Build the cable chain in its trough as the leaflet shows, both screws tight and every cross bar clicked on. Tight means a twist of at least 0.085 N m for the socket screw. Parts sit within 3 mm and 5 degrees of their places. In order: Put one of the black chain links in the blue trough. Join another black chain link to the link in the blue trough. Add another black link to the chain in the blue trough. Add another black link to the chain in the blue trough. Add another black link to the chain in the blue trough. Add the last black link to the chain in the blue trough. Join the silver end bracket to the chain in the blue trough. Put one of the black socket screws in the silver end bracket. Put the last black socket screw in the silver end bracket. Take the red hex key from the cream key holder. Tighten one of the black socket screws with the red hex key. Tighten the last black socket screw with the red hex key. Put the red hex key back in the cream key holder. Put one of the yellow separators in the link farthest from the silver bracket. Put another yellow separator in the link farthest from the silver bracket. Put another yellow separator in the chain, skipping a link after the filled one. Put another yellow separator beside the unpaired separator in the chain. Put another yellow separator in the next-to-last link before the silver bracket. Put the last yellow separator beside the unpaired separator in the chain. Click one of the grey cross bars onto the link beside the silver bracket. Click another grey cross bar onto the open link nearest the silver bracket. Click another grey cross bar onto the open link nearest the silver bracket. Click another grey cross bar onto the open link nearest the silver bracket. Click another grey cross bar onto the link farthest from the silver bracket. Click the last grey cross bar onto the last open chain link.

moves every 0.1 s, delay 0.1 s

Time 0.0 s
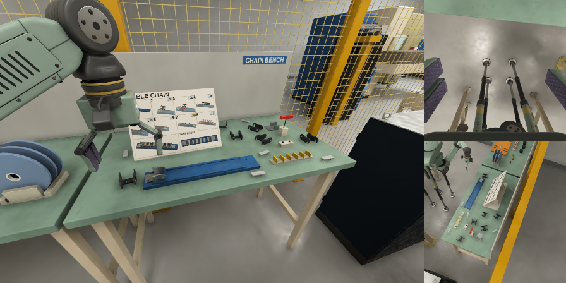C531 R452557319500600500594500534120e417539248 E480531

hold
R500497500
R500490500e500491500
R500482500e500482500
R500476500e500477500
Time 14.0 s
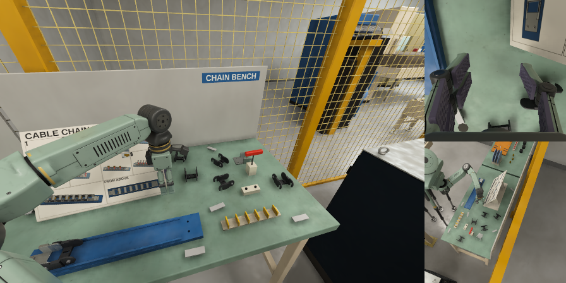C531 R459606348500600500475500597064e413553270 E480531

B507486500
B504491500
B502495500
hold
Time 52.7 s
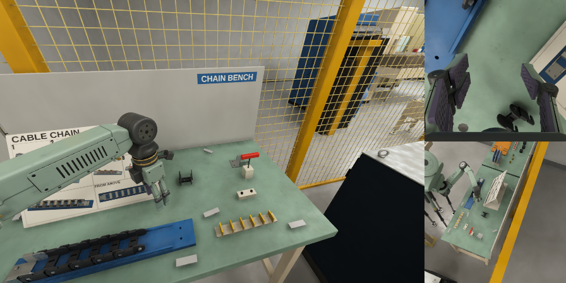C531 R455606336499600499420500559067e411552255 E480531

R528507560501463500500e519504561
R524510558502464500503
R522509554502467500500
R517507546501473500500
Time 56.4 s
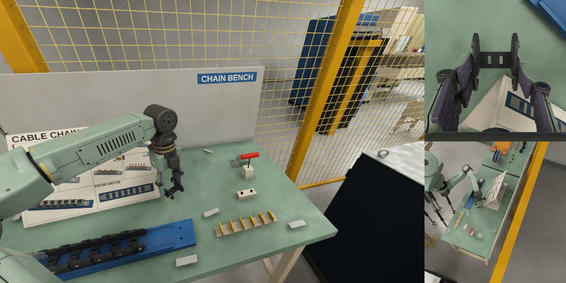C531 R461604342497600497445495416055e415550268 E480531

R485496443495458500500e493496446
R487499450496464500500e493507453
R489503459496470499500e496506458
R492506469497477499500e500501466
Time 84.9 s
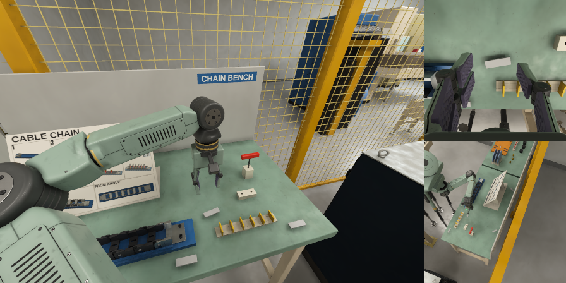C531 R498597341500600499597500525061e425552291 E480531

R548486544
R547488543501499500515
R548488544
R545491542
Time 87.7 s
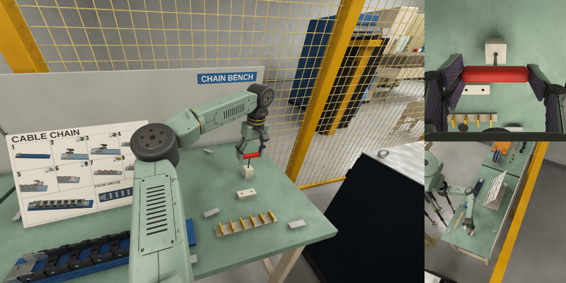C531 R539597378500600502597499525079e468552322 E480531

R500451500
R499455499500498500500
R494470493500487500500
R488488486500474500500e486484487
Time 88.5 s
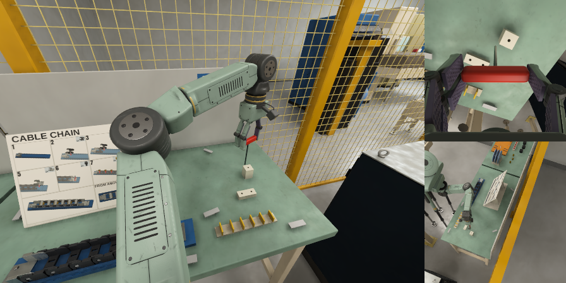C531 R532576370500600503572498569079e464541315 E480531

R478502476499454500500e474500487
R478502476499454500500e475500486
R478501477499454500500e476497483
R477500476499453500500e476501484
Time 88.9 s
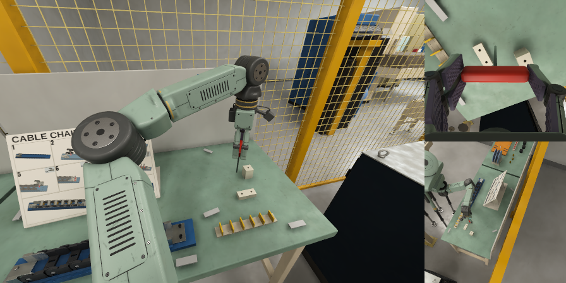C531 R522577359498600502502498600079e450540307 E480531

R477499476499453500500e476500482
R478500477499454499500e477503483
R478500477499454500500e478498479
R479501477499454500500e479499479
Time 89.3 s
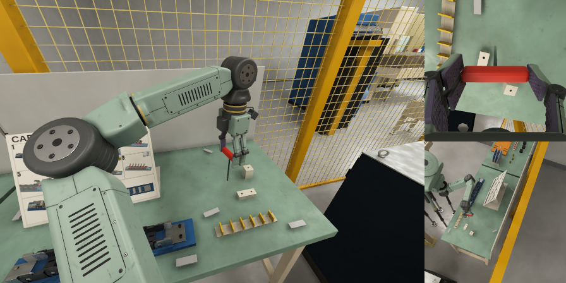C531 R513576350499600501444499583079e442541301 E480531

R479501476499453500500e478499477
R479503476499454500500e479503478
R479504477500454500500e479502475
R479505478500455500500e480504475
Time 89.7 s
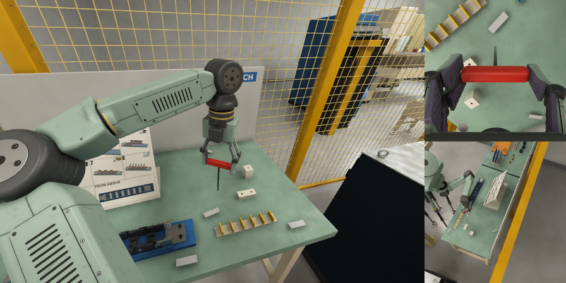C531 R504577339499600499404499527079e432541291 E480531

R479506477499455500500e481503474
R479508477499453500500e482499468
R479508478500454500500e483502469
R479507477500453500500e484503468
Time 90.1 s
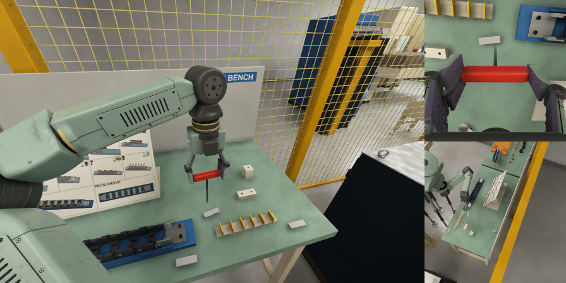C531 R495580329500600499408499460079e424541279 E480531

R479507478500454500500e485506470
R479506477499454500500e488500464
R479506478499454500500e489503466
R480505479500456500500e491502466
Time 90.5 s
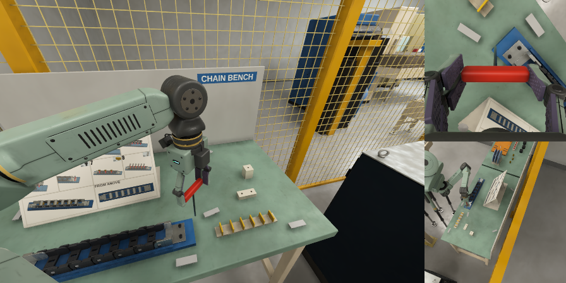C531 R485583319500600500456500410079e417543264 E480531

R483506481500461500500e495498465
R486506484499468500500
R490507490499478500500
R495508495500488500500
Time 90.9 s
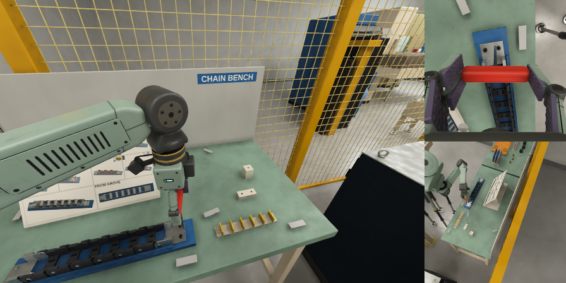C531 R478586311500600500513500401079e415542249 E480531

R498505498500495501500
R500501499
R500500500500500500500
hold
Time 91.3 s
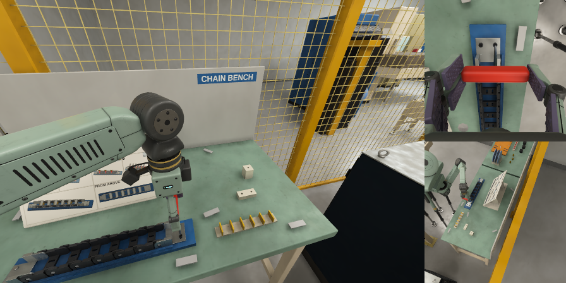C531 R476588309500600500524500403079e415541245 E480531

hold
hold
R500501500
R499503501
R499503501
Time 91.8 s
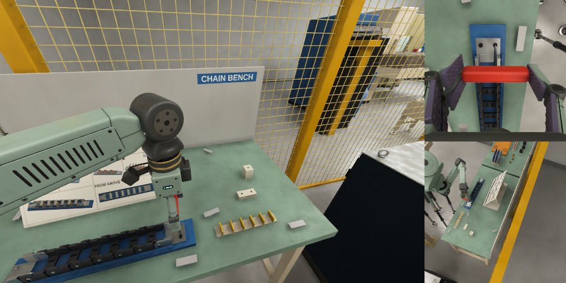C531 R476588310500600500524500403079e415542245 E480531

R500504500
R500505499
R500506500500501500500
R500504500500509500500
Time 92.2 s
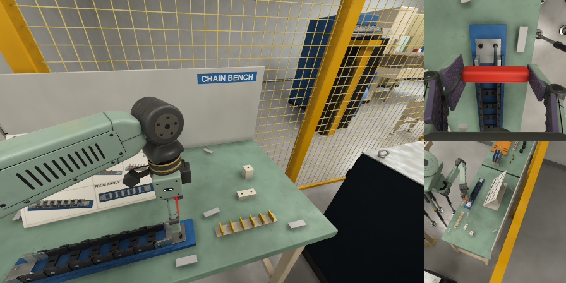C531 R476590310500600500524500403079e415542245 E480531

R500502500500521500500
R500500500500536500500e489526519
R500500500500549500500
R500501500499554500500e492525520
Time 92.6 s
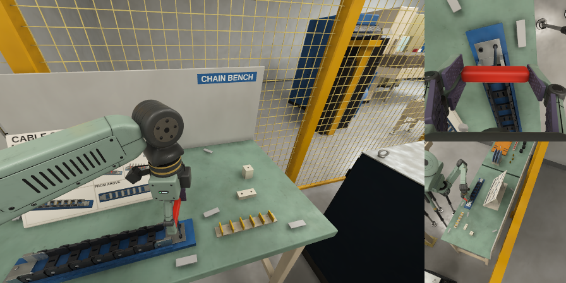C531 R476591310500600500493500400079e412548249 E480531

R500501500500554500500e498508506
R500501500500555500500e499504503
R500500500499554500500e500501502
R500500500499554500500e500500501
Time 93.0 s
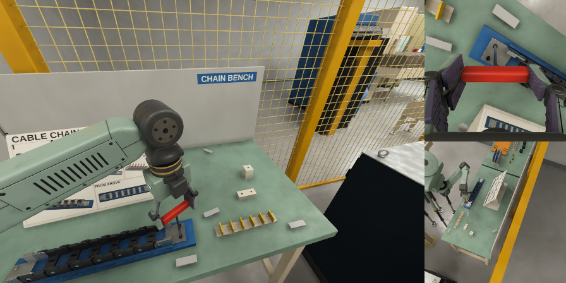C531 R476591310500600500422500437079e409555254 E480531

R500500499500554500500e501499500
R500500499500555500500e501497499
R500500500500556501500e501498500
R500500500499555501500e501497500
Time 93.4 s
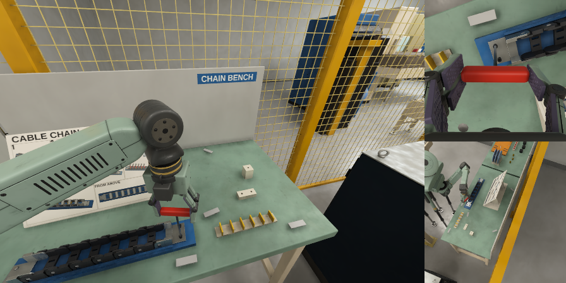C531 R477591310500600500403500526079e409555254 E480531

R500500500499555501500e500500503
R499500500500555500500e500500500
R499500500500555500500e500500499
R500500500500555501500e500499500
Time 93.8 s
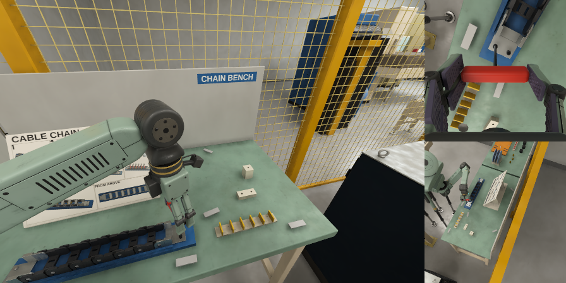C531 R477591310500600500445500583079e409556255 E480531

R500500500500555501500e500497499
R500500500500556501500e500498500
R499500500500555500500e500498498
R499500500500555500500e501496496
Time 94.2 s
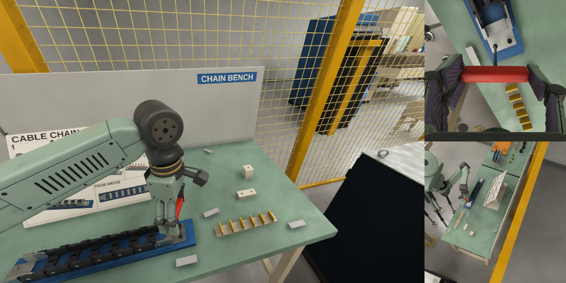C531 R477591310500600500524500597079e409555255 E480531

R500500500500554501500e500498499
R500500500501556501500e500500500
R500500500500556501500e500500502
R499500500500555500500e500500500
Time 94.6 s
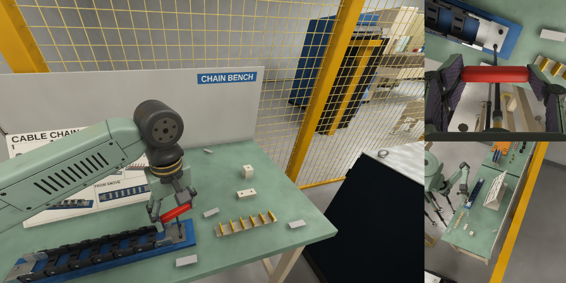C531 R476591309500600500593500538079e409555254 E480531

R499500500500554500500e500498497
R500500500500555500500e498509507
R500500500500551501500
R500500500500533501500e497517515
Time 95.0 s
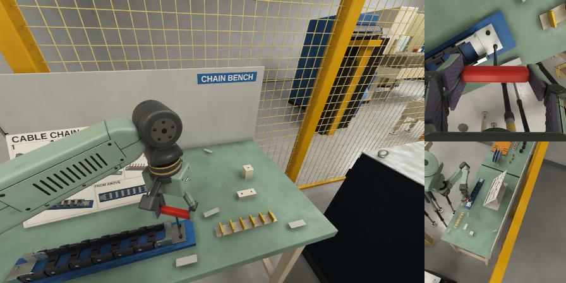C531 R476591310500600500595500468079e409557255 E480531

hold
R500500500500501500500
hold
R500499500
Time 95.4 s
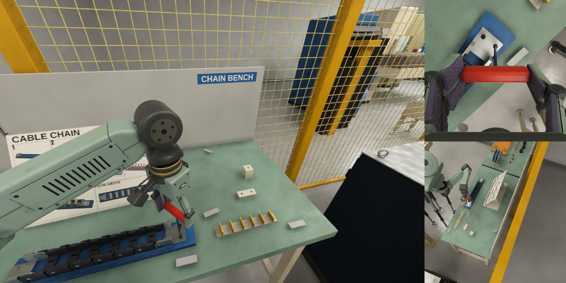C531 R476591310500600500581500442079e408562259 E480531

R500496500
R500493500500498500500
R500493500500487500500
R500497499500473500500
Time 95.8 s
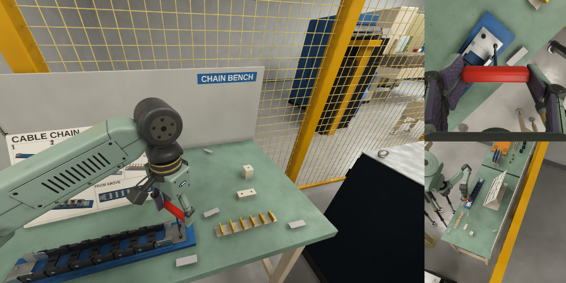C531 R476590310500600500582500443079e409560259 E480531

R501499499500459500500e506472477
R501500500500449500500
R500500500501445500500
R500500500501446500500e506484485
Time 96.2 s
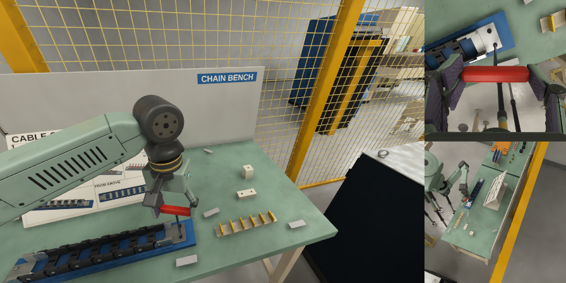C531 R477589310500600499600500506079e413546248 E480531

R500500500500445500500e501497497
R501500501500446499500e500500501
R501500501500445500500e500499500
R501499500500445500500e500500501
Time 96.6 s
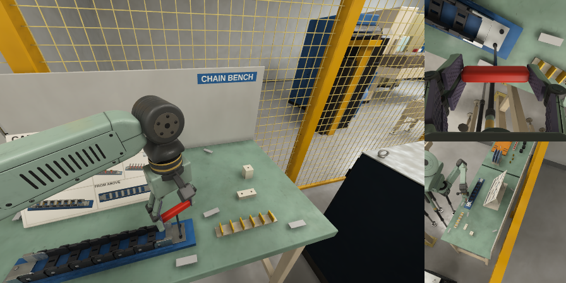C531 R477589310500600500562500578079e413545247 E480531

R500499500500445500500e499502502
R500500501500445500500e500500501
R500500501500445500500e500500501
R500500501500445500500e500502502
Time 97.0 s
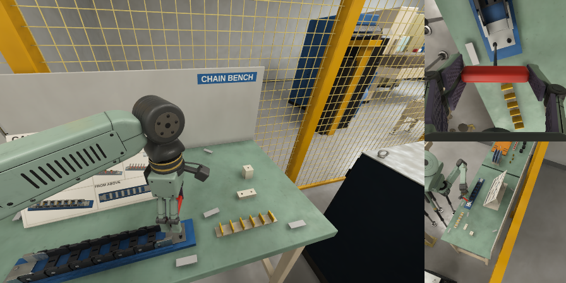C531 R477589310500600500494500600079e413545248 E480531

R500500501500445500500e501498500
R500500501500445500500e501498499
R499499500500444500500e500501501
R499500500500444500500e500501500
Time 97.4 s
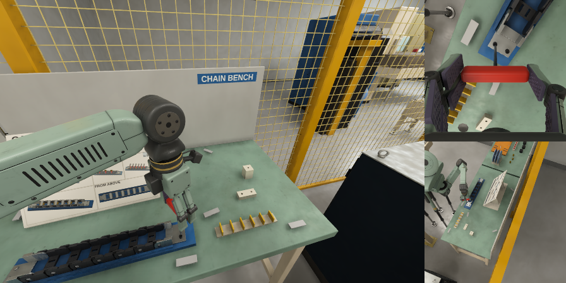C531 R477589310500600500423500564079e414544248 E480531

R499500500500444500500e501499500
R499500500500445501500e499501501
R499500500500445500500e499503502
R499500500500445500500e500500499
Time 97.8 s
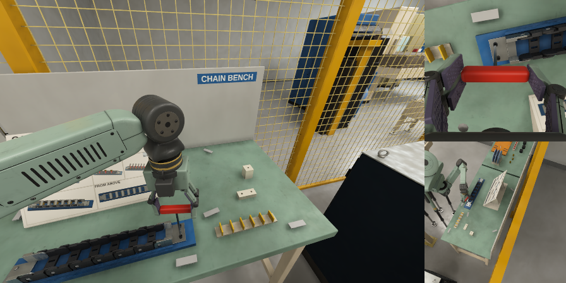C531 R476589310500600500401500485079e413544248 E480531

R499500500500444500500e500500499
R500500499500445500500e499503501
R500500499500445500500e500499499
R500500499500447500500e502496496
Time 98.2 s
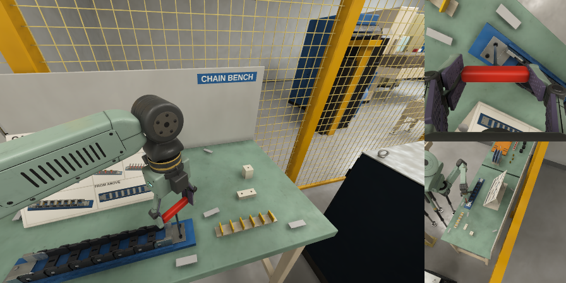C531 R476589310500600500444500417079e413545248 E480531

R500501499500461500500e503494495
R500503500500476500500e501498498
R500505500500488500500
R500507500500498500500
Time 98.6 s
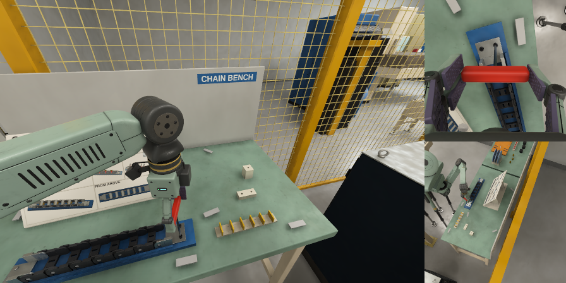C531 R476590310500600500502500400079e414543246 E480531

R500504500500509500500e495510506
R500501501500520500500
R500501501500535500500
R500501501500547500500
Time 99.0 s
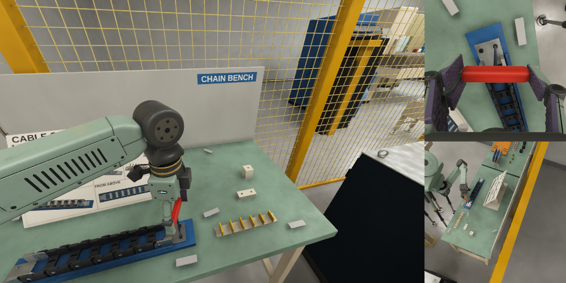C531 R476591310500600499490499400079e412547249 E480531

R500501501500552500500e494520515
R500501501500553500500e498506504
R500501500501554500500e500501499
R500501500501554500500e499503501
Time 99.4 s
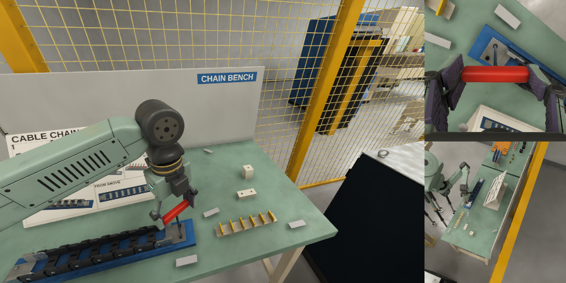C531 R476591310500600499426499433079e410554255 E480531

R500501501500554500500e499504503
R501501501500552500500e500500501
R501501500500553500500e501497498
R501501500500553500500e500498498
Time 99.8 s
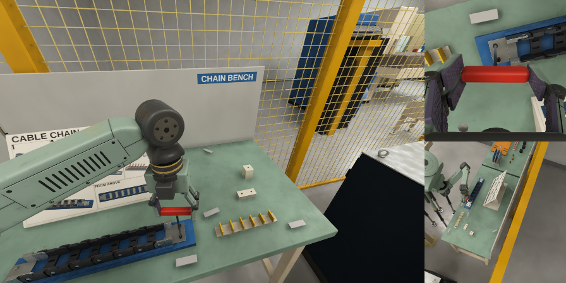C531 R477591310500600500402500518079e410555255 E480531

R500501500500552500500e499503501
R500501500500552500500e499501500
R500501500500554500500e500499499
R500501500501554500500e500499498
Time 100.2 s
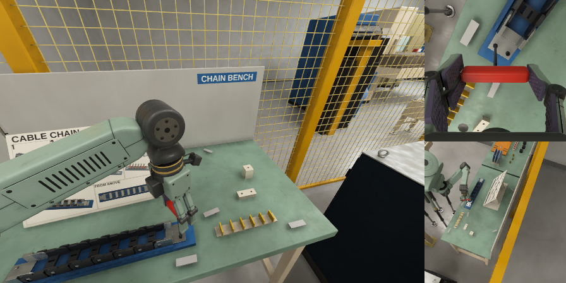C531 R477592310500600499444500583079e410555255 E480531

R500501500501553500500e500501499
R500501500501553500500e500499497
R500501500501553500500e500501499
R500501500501553500500e499503501
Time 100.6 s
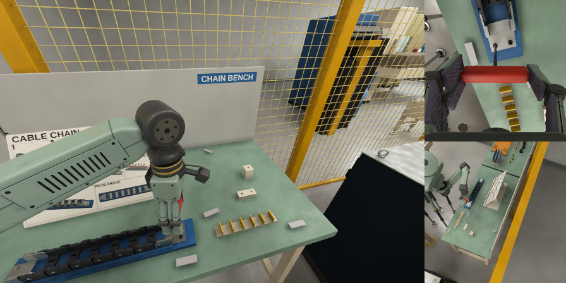C531 R477591310500600499510501599079e410555255 E480531

R499501500501554500500e500502500
R499500500501552500500e500499496
R499500500501553500500e500500497
R500500501500553500500e500497497
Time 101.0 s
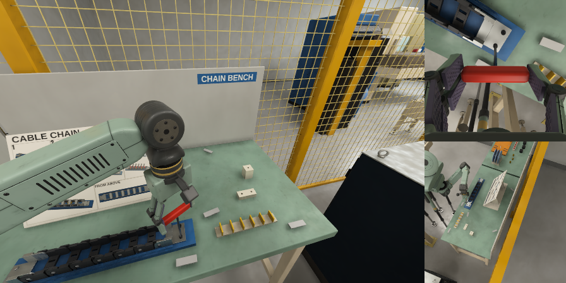C531 R477591309500600500578500562079e409555255 E480531

R500500501500553500500e499500499
R499500501501553500500e499504501
R499500500501553499500e497513507
R499500500500549499500e497511506
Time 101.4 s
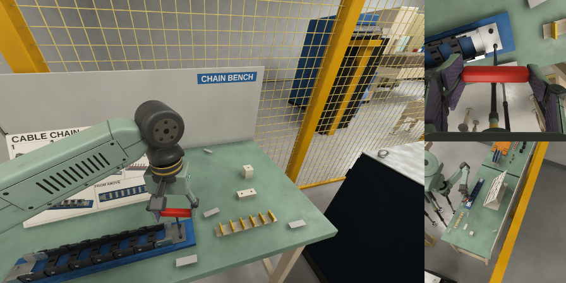C531 R476591309500600500597500478079e409557256 E480531

R500500500500531500500
R500500500500510500500
hold
hold
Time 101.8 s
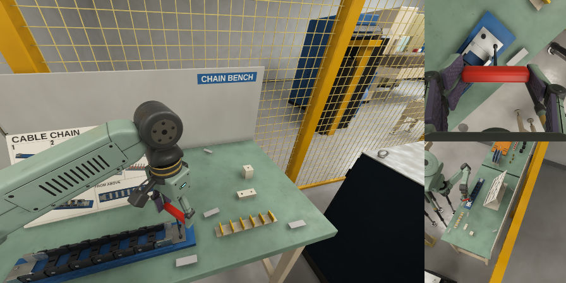C531 R476592309500600500582500443079e409559257 E480531

R500496500
R500493500500497500500
R500493500500486500500e504485492
R500497499500473500500e506478484
